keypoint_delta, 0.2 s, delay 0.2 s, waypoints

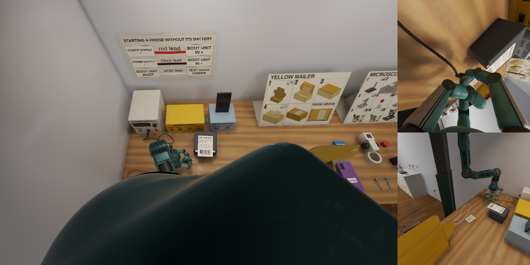R -54 789 261, 60 77 21, 73 -64 25, 19, tips 0 29 104, 10 6 150, -11 6 151. Base. Head -42 62. Camera 861, 0 88 47, 100 0 0

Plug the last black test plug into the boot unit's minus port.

R502495514489492539463510542t500500500i489493493m511494494 B500500500 E501500
